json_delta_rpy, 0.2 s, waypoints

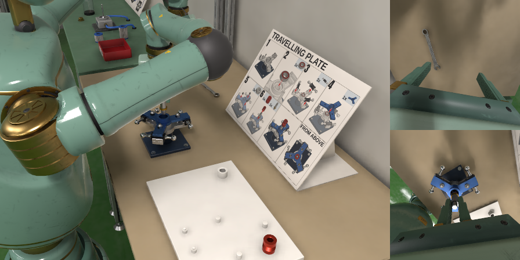R 388 69 139, 0 0 -100, 95 -31 1, 16. L 553 361 140, 0 0 -100, -95 32 0, 110. Base. Camera 107 -796 640, 33 76 -56, 92 -40 0

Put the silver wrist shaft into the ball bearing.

{"right": {"position": {"x": -0.9, "y": -0.4, "z": -7.0}, "grip": 0.09}, "left": {"position": {"x": 0.0, "y": 0.0, "z": -0.1}}, "base": {"forward": 0.0, "left": -0.1, "turn_left": 0.0}}
